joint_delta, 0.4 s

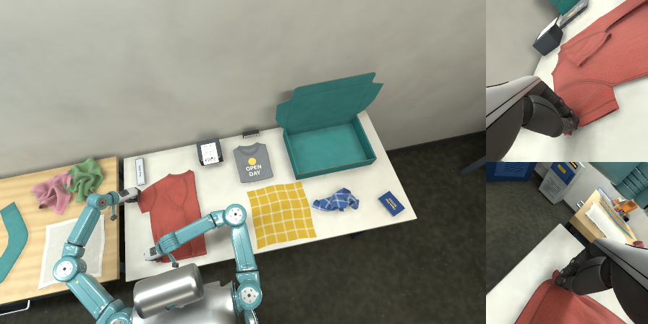R joints 116 7 -85 113 82 -57 21, 394 139 15, 0 4 -100, 2 100 4, 0, tips 12 49 122, 21 47 124, 3 51 125. L joints 122 44 -99 73 119 -57 -37, 696 221 16, 3 -3 -100, -53 85 -4, 0, tips 13 -41 124, 21 -44 123, 2 -50 125. Torso joints 71. Base. Camera 153 -278 1344, 43 -4 -90, -21 -98 -5

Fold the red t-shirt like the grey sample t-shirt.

R498507504507498503501500t507526486i497483490m502489494 L507493502494499488507500t506468484i497516491m503511494
